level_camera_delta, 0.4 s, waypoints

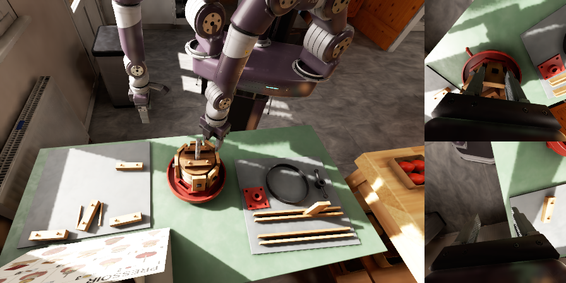R -217 628 604, 0 100 0, 11 0 -99, 70. L 52 606 453, 0 100 0, 78 0 -62, 45. Base. Camera 760, 7 80 60, 100 -9 0

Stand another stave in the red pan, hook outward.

R500500500 L500502500500500500490 B500500500
